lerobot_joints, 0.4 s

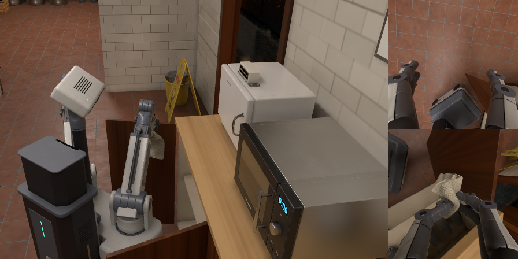R joints -25 135 21 0 -106 1, 439 14 881, 43 20 -88, 80 37 48, 0, tips 0 -4 145, 12 12 147, -12 10 145. L joints 50 115 193 0 -103 90, 439 635 802, 13 15 -98, 76 -65 0, 126, tips 0 74 145, 12 -73 147, -12 -73 146. Torso joints 276. Camera -868 -1055 1896, 73 46 -50, 55 -83 4
{"right_j1.pos": -25.4, "right_j2.pos": 134.8, "right_j3.pos": 21.5, "right_j4.pos": -0.2, "right_j5.pos": -106.3, "right_j6.pos": 0.5, "right_grip.pos": 0, "right_thumb_x.pos": 0.0, "right_thumb_y.pos": -3.8, "right_thumb_z.pos": 144.8, "right_index_x.pos": 11.5, "right_index_y.pos": 12.1, "right_index_z.pos": 146.7, "right_middle_x.pos": -11.5, "right_middle_y.pos": 10.1, "right_middle_z.pos": 145.2, "left_j1.pos": 50.2, "left_j2.pos": 114.8, "left_j3.pos": 192.6, "left_j4.pos": 0.1, "left_j5.pos": -103.1, "left_j6.pos": 89.7, "left_grip.pos": 100, "left_thumb_x.pos": 0.0, "left_thumb_y.pos": 74.5, "left_thumb_z.pos": 145.3, "left_index_x.pos": 11.5, "left_index_y.pos": -73.3, "left_index_z.pos": 146.6, "left_middle_x.pos": -11.5, "left_middle_y.pos": -73.2, "left_middle_z.pos": 146.3, "t1.pos": 276.0}

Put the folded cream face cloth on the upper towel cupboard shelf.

{"right_j1.pos": -25.3, "right_j2.pos": 134.5, "right_j3.pos": 19.2, "right_j4.pos": -0.1, "right_j5.pos": -106.0, "right_j6.pos": 0.3, "right_grip.pos": 0, "right_thumb_x.pos": 0.0, "right_thumb_y.pos": 26.5, "right_thumb_z.pos": 123.4, "right_index_x.pos": 11.5, "right_index_y.pos": -14.1, "right_index_z.pos": 133.2, "right_middle_x.pos": -11.5, "right_middle_y.pos": -12.5, "right_middle_z.pos": 133.6, "left_j1.pos": 50.1, "left_j2.pos": 114.5, "left_j3.pos": 191.1, "left_j4.pos": 0.1, "left_j5.pos": -102.9, "left_j6.pos": 89.7, "left_grip.pos": 100, "left_thumb_x.pos": 0.0, "left_thumb_y.pos": 74.5, "left_thumb_z.pos": 145.3, "left_index_x.pos": 11.5, "left_index_y.pos": -73.3, "left_index_z.pos": 146.6, "left_middle_x.pos": -11.5, "left_middle_y.pos": -73.2, "left_middle_z.pos": 146.3, "t1.pos": 235.6}
